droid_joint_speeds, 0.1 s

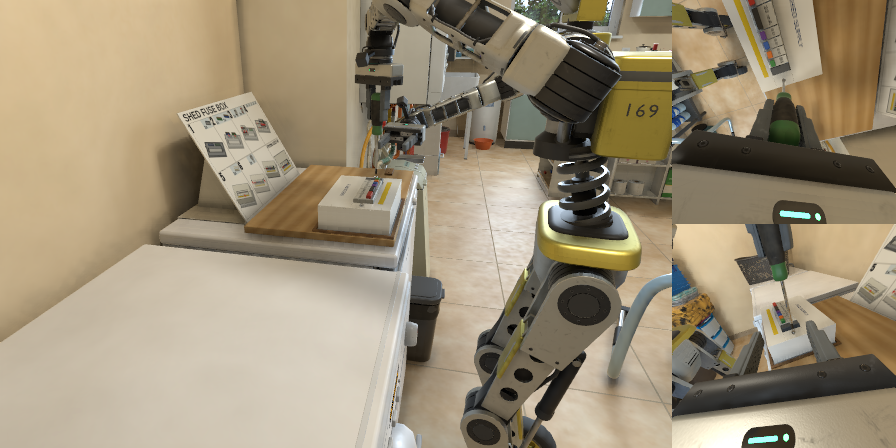R joints 54 68 -79 88 -11 64 -111, 425 -206 998, 6 99 -14, 100 -6 0, 60. L joints 118 -12 -113 62 -52 80 134, 441 -112 1092, 0 0 -100, 93 -37 0, 29. Torso joints 459. Base. Camera 100 948 1277, 36 -85 -39, -92 -39 -1

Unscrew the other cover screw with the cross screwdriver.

[0.00, 0.00, 0.00, 0.00, 0.00, 0.00, 0.00, 0.46, 0.04, 0.00, 0.03, -0.02, 0.02, 0.05, -0.01, 0.83, 0.000, 0.000, 0.000, 0.00]
